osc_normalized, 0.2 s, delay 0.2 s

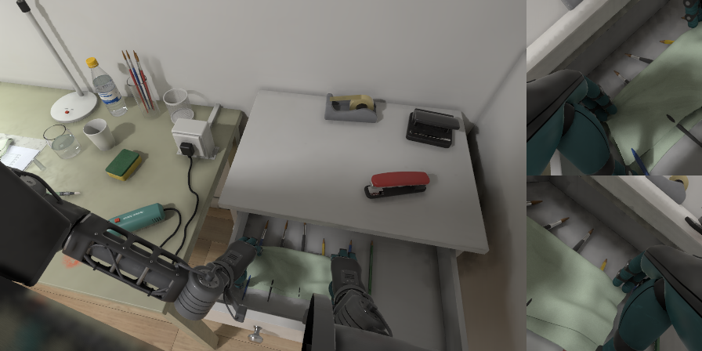R 336 -234 758, 14 2 -99, 99 7 14, 87, tips 15 -4 124, 21 98 126, 4 97 126, -13 98 121. L 321 -22 762, 13 -3 -99, -96 25 -14, 73, tips 15 -3 125, 21 -92 126, 4 -91 126, -13 -91 122. Base. Camera 70 -158 1523, 57 17 -80, 22 -97 -5

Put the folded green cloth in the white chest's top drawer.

[0.000, 0.000, -0.018, 0.000, 0.000, 0.000, -0.80, 0.000, 0.000, 0.000, 0.000, 0.000, 0.000, 0.000, 0.000, 0.000, 0.000, 0.000, 0.000, -0.002, -0.001, -0.020, 0.000, 0.000, 0.000, -0.52, 0.000, 0.000, 0.000, 0.000, 0.000, 0.000, 0.000, 0.000, 0.000, 0.000, 0.000, 0.000, 0.000, 0.000, 0.000]
